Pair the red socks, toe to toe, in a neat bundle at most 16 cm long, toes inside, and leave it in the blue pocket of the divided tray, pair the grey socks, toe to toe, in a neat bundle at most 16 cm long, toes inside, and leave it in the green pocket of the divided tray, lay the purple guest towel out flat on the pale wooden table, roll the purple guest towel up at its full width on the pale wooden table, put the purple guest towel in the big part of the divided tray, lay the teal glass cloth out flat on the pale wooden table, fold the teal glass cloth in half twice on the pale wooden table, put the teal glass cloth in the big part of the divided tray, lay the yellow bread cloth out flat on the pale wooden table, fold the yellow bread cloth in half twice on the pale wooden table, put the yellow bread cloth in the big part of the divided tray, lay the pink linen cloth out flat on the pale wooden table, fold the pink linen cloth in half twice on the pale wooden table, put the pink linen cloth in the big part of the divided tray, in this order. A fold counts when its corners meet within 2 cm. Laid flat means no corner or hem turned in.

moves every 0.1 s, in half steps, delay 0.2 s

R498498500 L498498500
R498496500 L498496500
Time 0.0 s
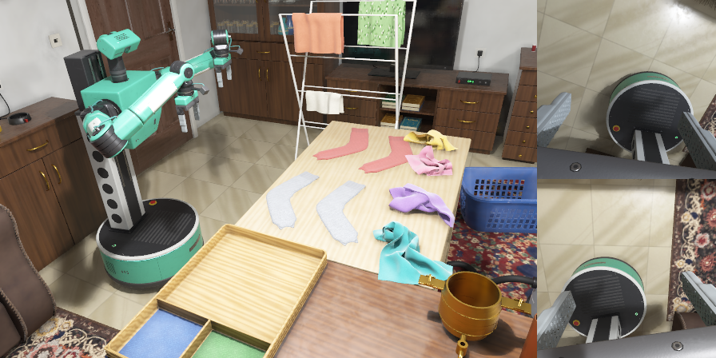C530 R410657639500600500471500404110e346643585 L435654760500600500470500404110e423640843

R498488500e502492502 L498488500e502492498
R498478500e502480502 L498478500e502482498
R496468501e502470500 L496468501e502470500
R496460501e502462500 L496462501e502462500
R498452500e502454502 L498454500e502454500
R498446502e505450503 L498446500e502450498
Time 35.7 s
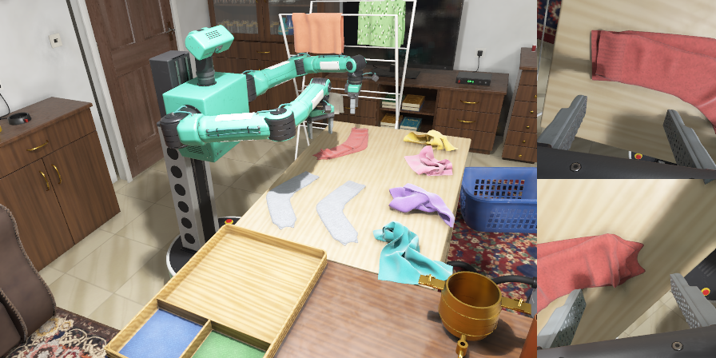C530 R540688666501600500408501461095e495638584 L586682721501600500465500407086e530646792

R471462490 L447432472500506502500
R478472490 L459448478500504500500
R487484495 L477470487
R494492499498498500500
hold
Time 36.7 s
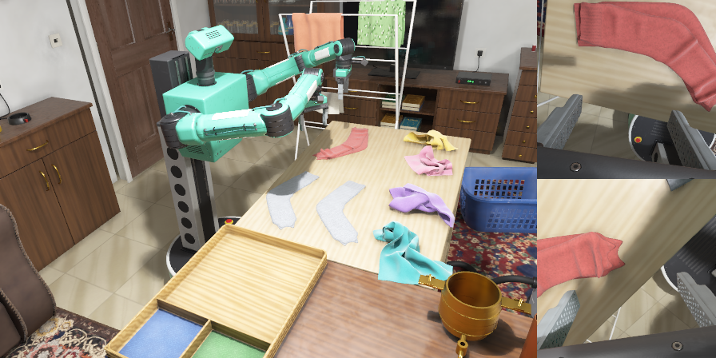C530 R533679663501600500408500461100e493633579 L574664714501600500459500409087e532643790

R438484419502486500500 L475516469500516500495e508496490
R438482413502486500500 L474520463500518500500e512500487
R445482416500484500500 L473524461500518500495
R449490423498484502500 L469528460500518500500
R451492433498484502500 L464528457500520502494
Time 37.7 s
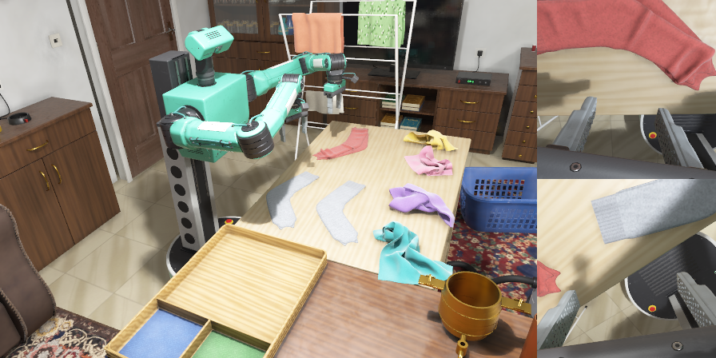C530 R509674629501600501422501438100e472635544 L559677695500600500432500426060e540644781

R477494458498480500500e464500467 L446560421500532500493
R478494466498482502500 L452560430500532500500
R482494473500482502500 L463558440498530500500
R488496482500486500500 L477556458498524500500
R494496489500492500500 L488552474498514500500
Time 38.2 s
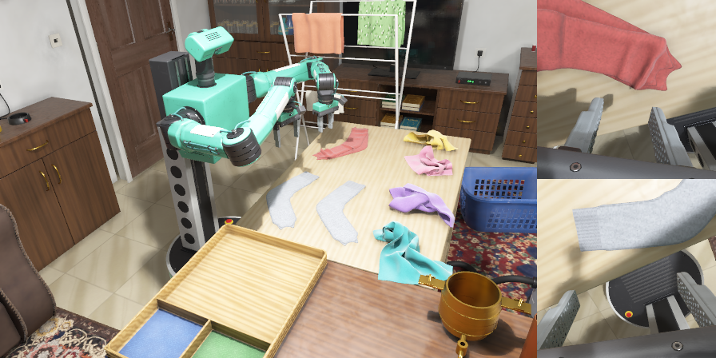C530 R503672618500600500433500426100e463635536 L547693676500600501414500449047e549648766

L495552485500508500500
R497498497 L497554488500504498503
L496552491500504498500
R495500497 L494546493500502500495
L495536495500502500500
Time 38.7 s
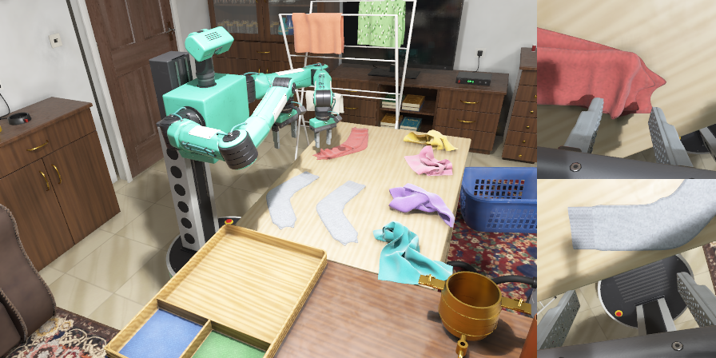C530 R502672616500600501437501422100e462636534 L545708670500600501409500458050e551654762

L495526497
L496512499
hold
L498498500
hold
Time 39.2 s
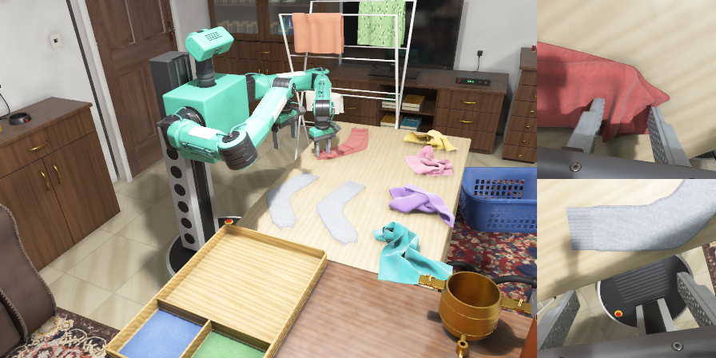C530 R502672616500600501437501422100e462636534 L544715669500600500409500459045e551657761

hold
L498500500
L498504500
L498506500
L498504498
L498504498
L498506500
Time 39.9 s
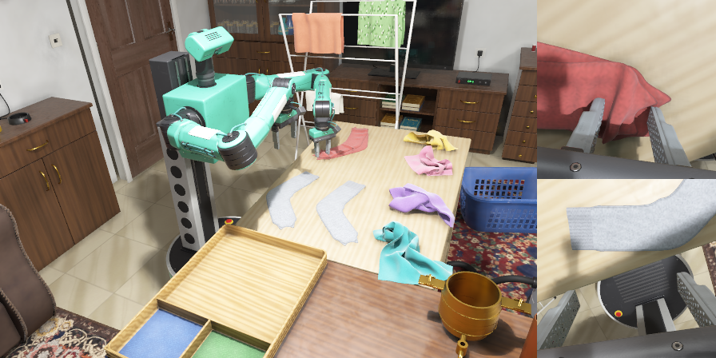C530 R502672616500600501437501422100e462636534 L544716669500600500409500459045e551657761

hold
L498504500
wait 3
L498504500500500502492
L500504500
L502504502498500500495
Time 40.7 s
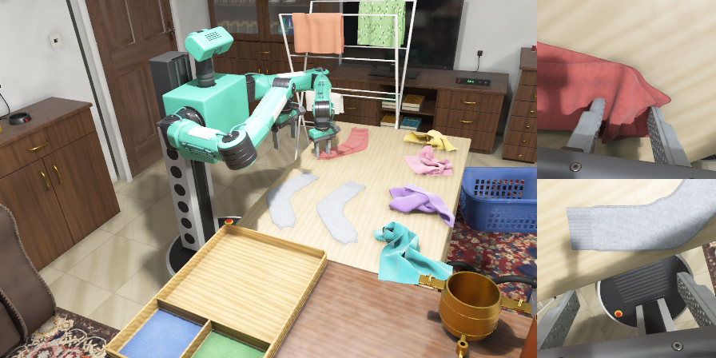C530 R502672616500600501437501422100e462636534 L544716669501600501409501459037e551657761

L503504503
L503504503500500502494
L505504503500500502500
L504506501500500500495
L505504503
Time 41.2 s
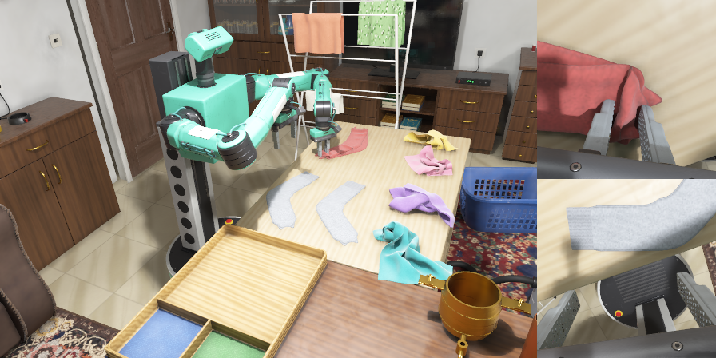C530 R502672616500600501437501422100e462636534 L545716670500600500409500459026e551657762

L503504503500500500494
L505504503
L505504503500500502495
L505506503
L505504503500500500497
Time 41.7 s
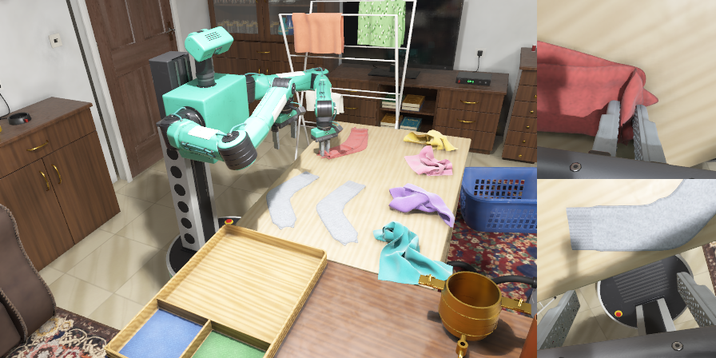C530 R502672616500600501437501422100e462636534 L547716670500600500409500459010e550657762

L505504505
L505504505
L505504503
L505506503
hold
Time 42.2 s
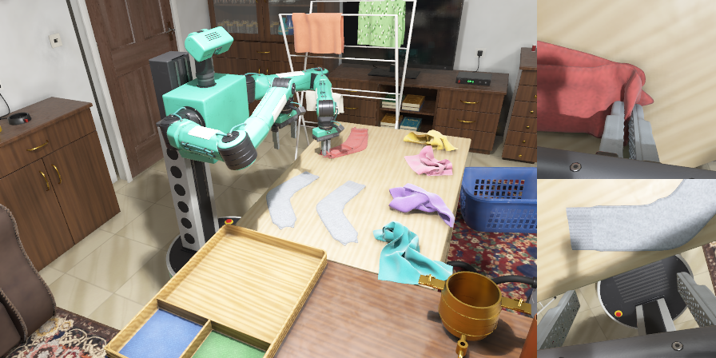C530 R502672616500600501437501422100e462636534 L548716671500600500409500459007e550657763

L500504502
L500504502
hold
hold
hold
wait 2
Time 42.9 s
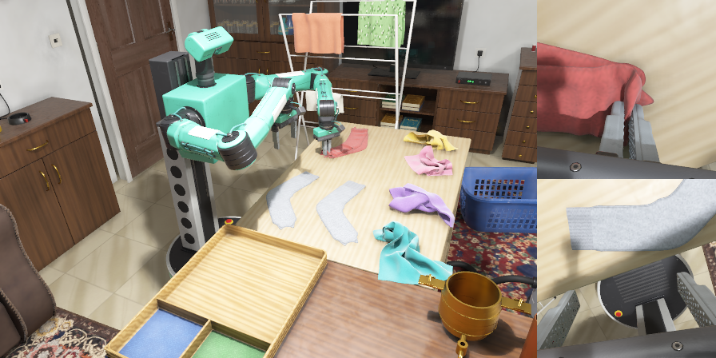C530 R502672616500600501437501422100e462636534 L549716671500600500409500459007e550657763

L500492502497500505500
L501484504494500511500
R498498500 L505474505490500521500
L509468504489500525500
L518466506487500527500
L523470511486500530500
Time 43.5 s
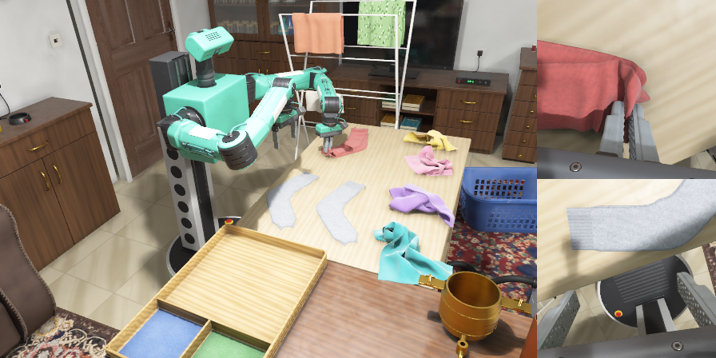C530 R502672616500600501437501422100e462636534 L550712672488599494410486460007e548657767

L525482513484500532500
L525492513484500532500
L528500515486500532500
L528504515486500532500
L523512513484500532500
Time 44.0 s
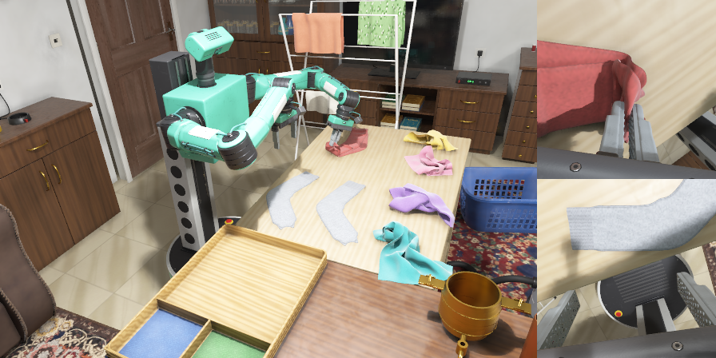C530 R502672616500600501437501422100e462636534 L557708675461590482418457463006e546659772

L519518510486500532500
L512518508489500525500
L507514503492500518500
hold
hold
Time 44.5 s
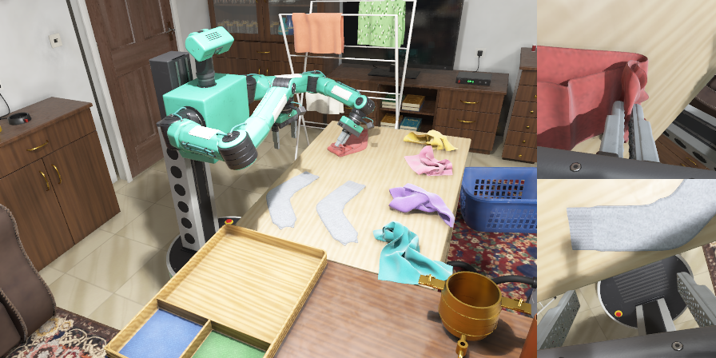C530 R502672616500600501437501422100e462636534 L562712678440575473431434470006e545664771

L498498498500500500500
hold
hold
hold
L500494500500500500511
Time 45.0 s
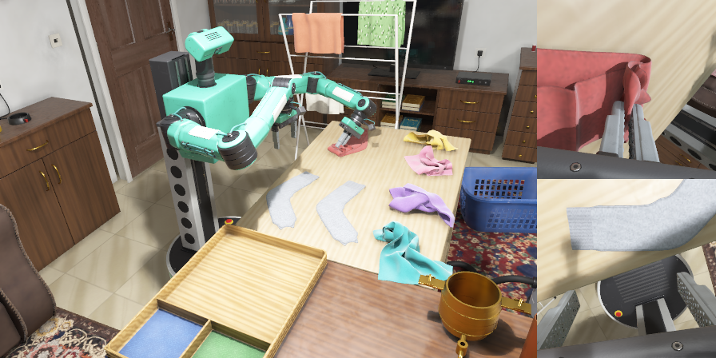C530 R502672616500600501437500422100e462636534 L563712678439574472432433470006e545665771

L502490502500500500517
L513486505
L521482510502500500505e507488492
L522478510502500498500
L518472508503500493510
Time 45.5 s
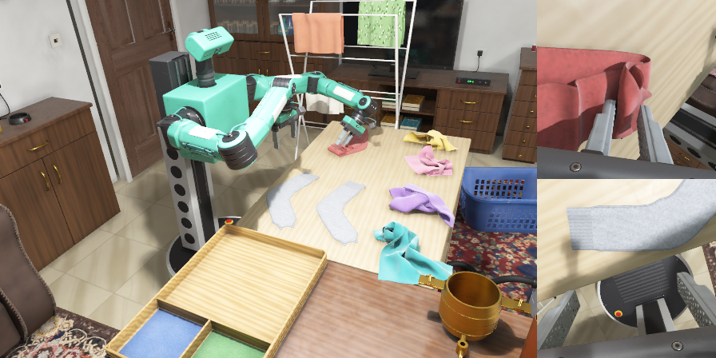C530 R502672616500600501437500422100e462636534 L565710679439574472432433470028e546664770

L513464505506500482500
L509456504513500473509
L507452503516500468500
L504454501515500466506
L496458499515500466500
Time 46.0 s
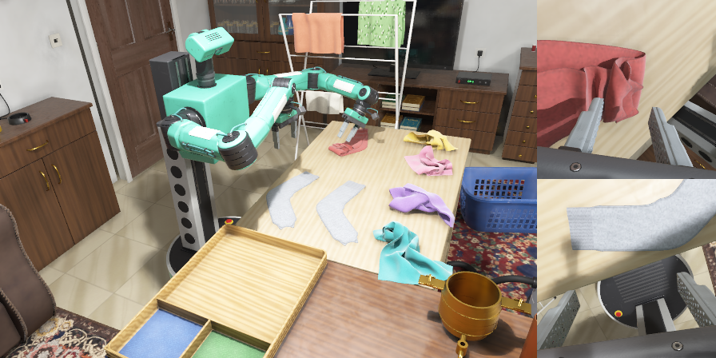C530 R502672616500600501437500422100e462636534 L569701681452585478422448465047e546658771

L484462493516500468507
L470464486516500468500
L460464478514500468507
L451466474514500468500
L447470474514500468503e513470475
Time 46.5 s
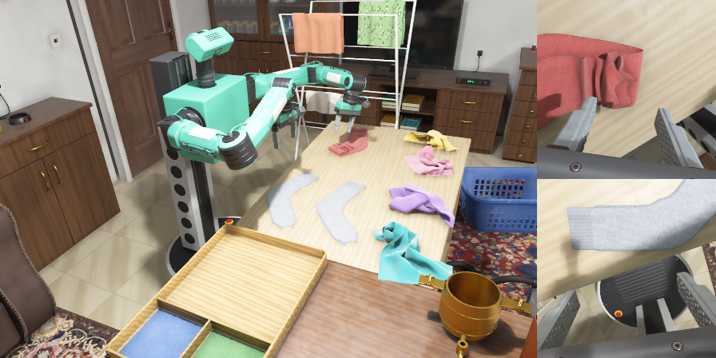C530 R502672616500600501437500422100e462636534 L565692678480597491411478460067e547651770

L450478478513500473500
L459486482508500482500
L475496489504500491500
hold
L498498500
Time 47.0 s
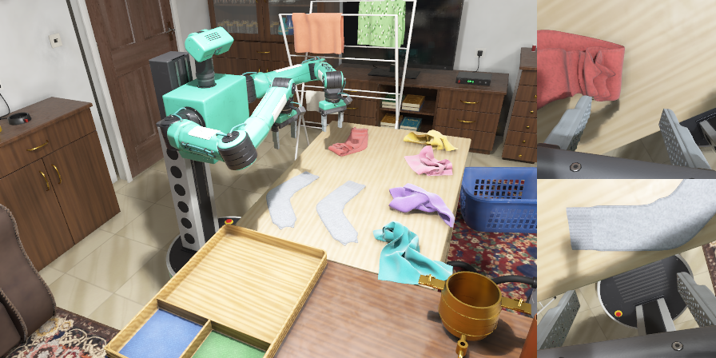C530 R502672616500600501437501422100e462636534 L554687673500600499409500459070e549646765

hold
L498498500502500500496
L498506498503500493500
L499516494505498487493
L499528494512496479500
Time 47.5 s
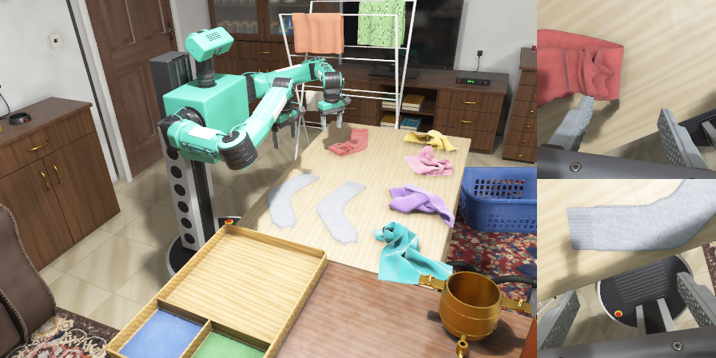C530 R502672616500600501437501422100e462636534 L555688673502600500409502459066e550646764

L499536496515496472493
L502540498516496470500
L502538500516494468494
L504536501516494468500
L505536503514496470500
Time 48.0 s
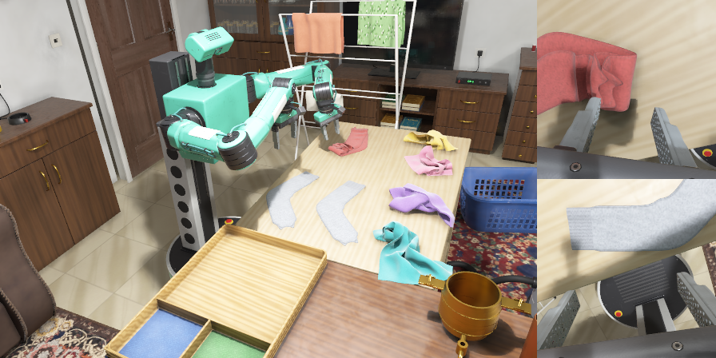C530 R502672616500600501437500422100e462636534 L555697672525596513414528457046e553647757

L507536505508498482500
L508538507
L510538508e499512504
L512536510500500500503
L512528508
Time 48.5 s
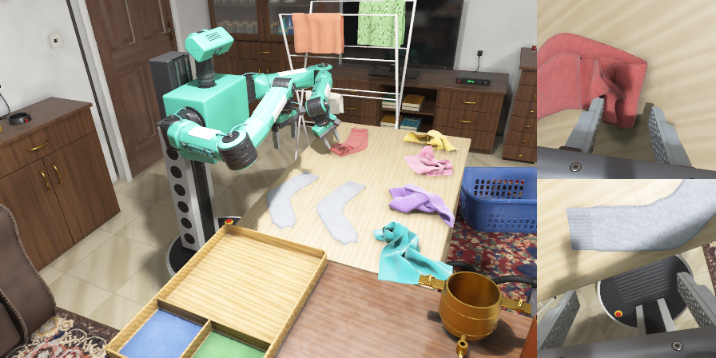C530 R502672616500600501437501422100e462636534 L558707674537591520420542458046e554650753

L508522507500500500496
L505508503
hold
L498498500
hold
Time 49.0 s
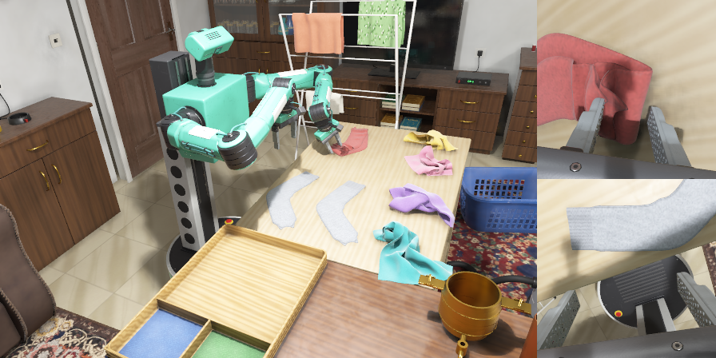C530 R502672616500600501437501422100e462635534 L560712675537591520420542457045e554652755

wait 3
L498500500
hold
L500502500
hold
L498502500
L498500500
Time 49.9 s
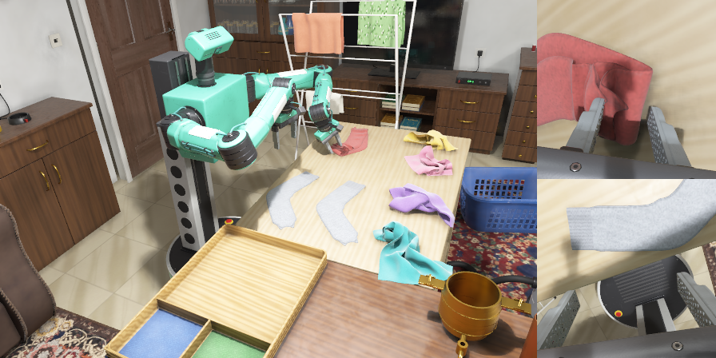C530 R502672616500600501437501422100e462635534 L560713675537591520420542457045e553653755

L500500500
L500500500
hold
hold
hold
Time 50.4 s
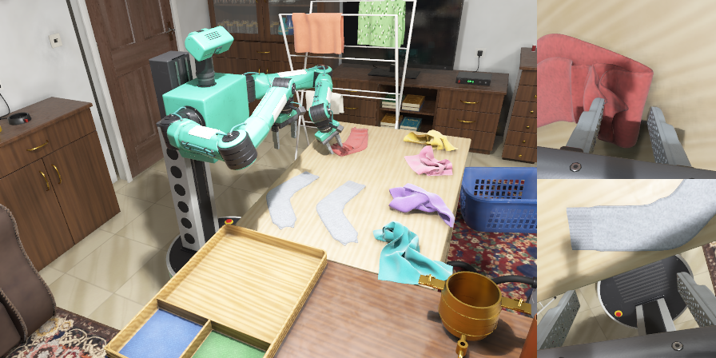C530 R502672616500600501437501422100e462635534 L561713675537591520420542457045e553653755

L500500502500500500494
L503502503
L503504503500500500494
L505504503
L505504503500500500490
L507506505502500500490
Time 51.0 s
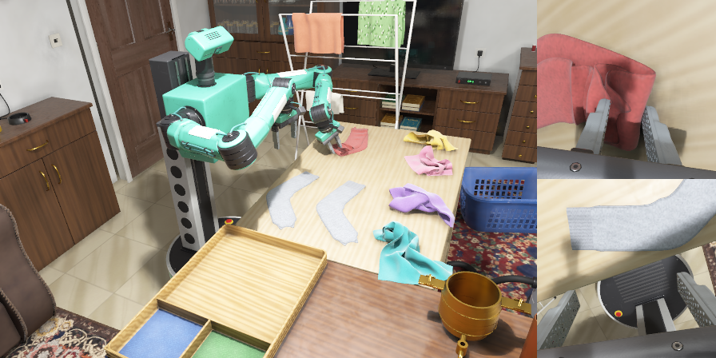C530 R502672616500600501437501422100e462635534 L561714676537591520420542457034e553653756

L505504503502500500497
L505502503
L505502503500500500493
L505502505
L503500503500500500495
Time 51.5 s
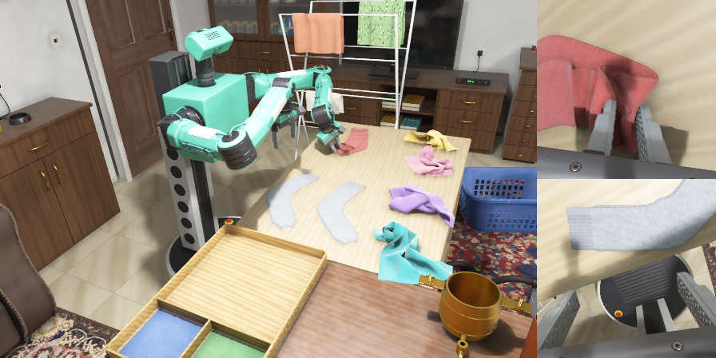C530 R502672616500600501437501422100e462636534 L563715676537591520420542458015e553653757

L503502503
L500502502500500500496
hold
hold
hold
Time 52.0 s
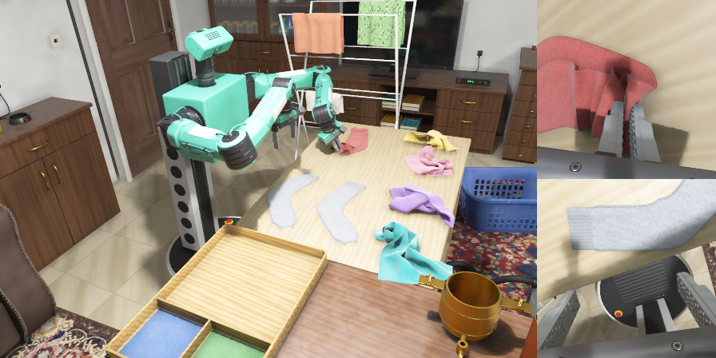C530 R502672616500600501437501422100e462635534 L564715677537591520420542458008e553653757

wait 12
L498504500
hold
L498502500
hold
hold
hold
hold
hold
hold
L498504500
hold
L498502500
hold
hold
hold
hold
L498504500
hold
L498502500
hold
hold
hold
hold
hold
L498504500
hold
L498502500
hold
hold
hold
hold
L498504500
hold
L498502500
hold
hold
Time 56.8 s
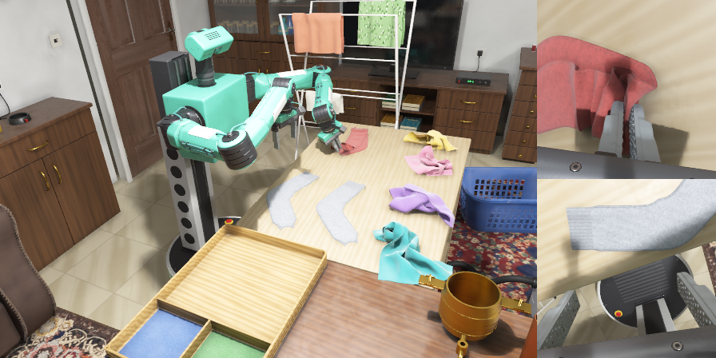C530 R502672616500600501437501422100e462635534 L564715677537591520420542458008e553653757

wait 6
L500496500497498505500
L500490502492498512500
L500484502488496521500
L503478503485496526500
L505474505482496528500
L508474507481496527500
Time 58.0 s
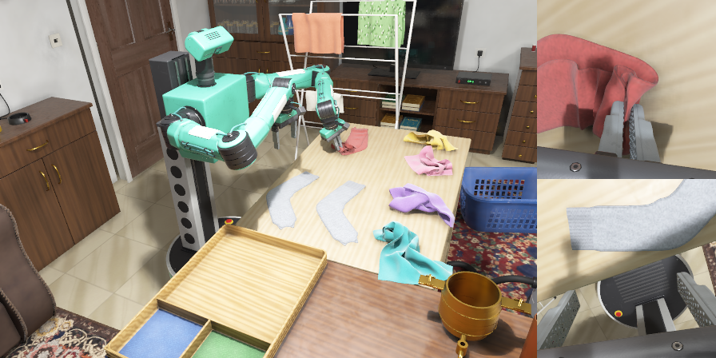C530 R502672616500600501437501422100e462635534 L565712678525596514416528453008e551653762

L510476508483494526500
L512478508483496528500
L512478508483496528500
L514480509483496528500
L515484511483496526500
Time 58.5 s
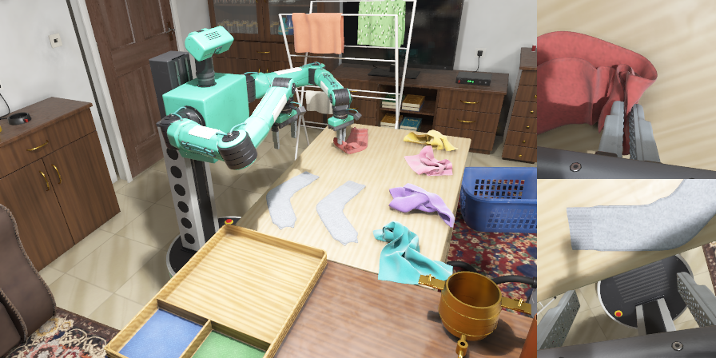C530 R502672616500600501437501422100e462635534 L568706680500600499415499448007e547653770

L515490511481496527500
L515496511481496527500
L515502511481496527500
L514506509483496526500
L516508509483496526500
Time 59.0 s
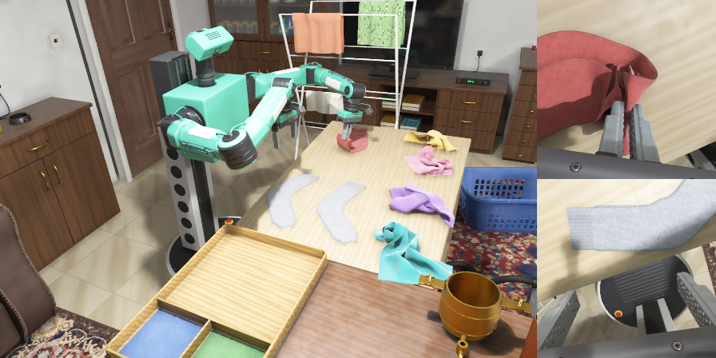C530 R502672616500600501437501422100e462635534 L572705683476595483420470447007e544655775

L517508511481496527500e500508500
L515510513481496527500e500508500
L515514511481496527500e501518496
L515518511483494524500
L512518508486494519500
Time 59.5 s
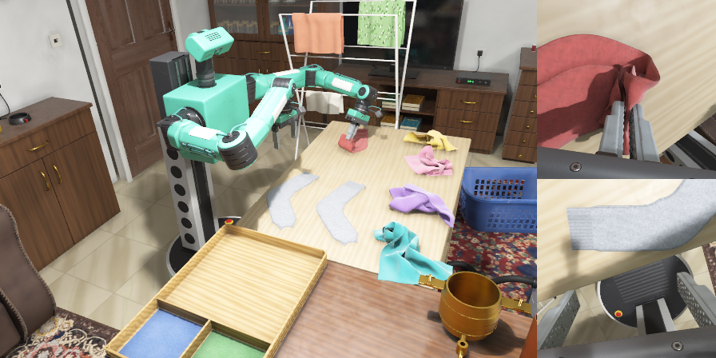C530 R502672616500600501437501422100e462636534 L577708686455583467433444452007e543658776

L508516507489496515500
L503508503
L500502502498500502500
L498496498
hold
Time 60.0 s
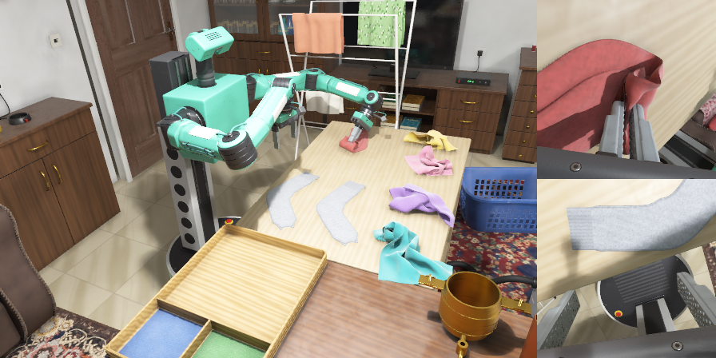C530 R502672616500600501437500422100e462636534 L579711687447574459441433455007e543662775

hold
hold
L500496500500500500510
L502492502500500500518
L508486507
L513482514500502500503
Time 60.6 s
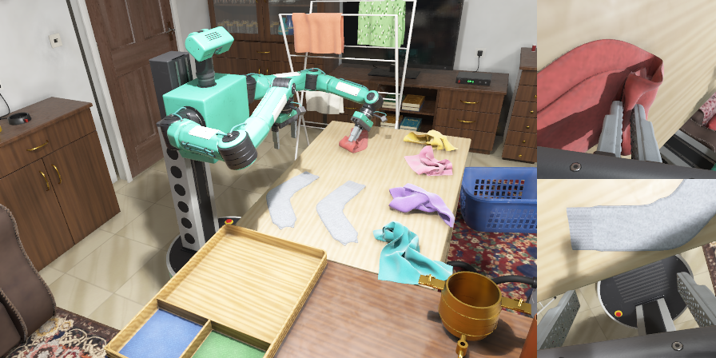C530 R502672616500600501437500422100e462636534 L579711687447574459441433455025e543661775

L519478514
L519474512503500497509
L511466506510500488500
L502458502518500478508
L498452498520500471500
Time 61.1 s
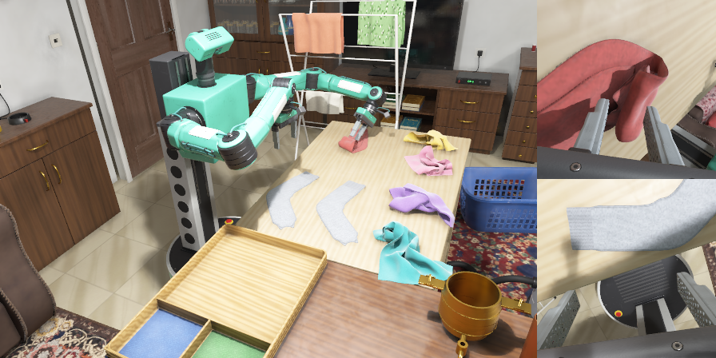C530 R502672616500600501437500422100e462636534 L584706690448575460440434454037e544659775

L495454497520500471504
L491464498521498473500
L485474497521498473503
L481476496523498473500e502474500
L476474495523498473503
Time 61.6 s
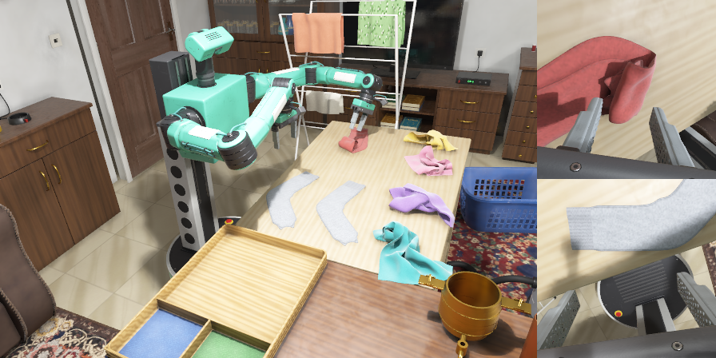C530 R502672616500600501437500422100e462636534 L583696690468592475427460444052e543653776

L470476492521498473500
L463482489521498473503
L456484487521498473500
L453484483521498473500
L458490486518500480500
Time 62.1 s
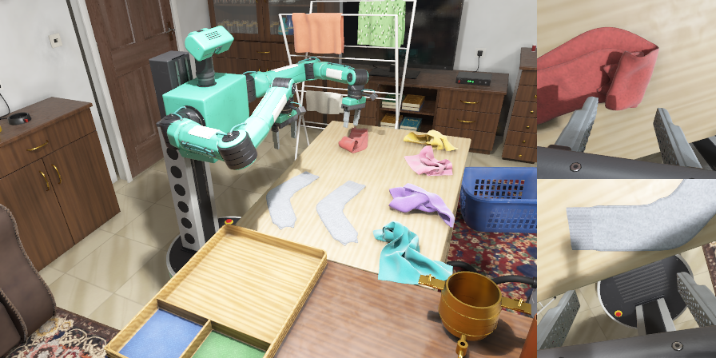C530 R502672616500600501437500422100e462635534 L576691688492600494422490438058e544648776

L471494488513500485500
L485498495
L493500497502500498505
hold
hold
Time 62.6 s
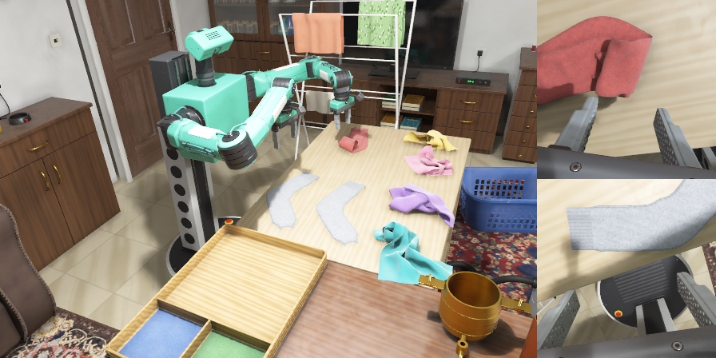C530 R502672616500600501437501422100e462635534 L569689686507600505423508437058e545646773

L498496498500500500497
hold
hold
hold
L498508492505502495500
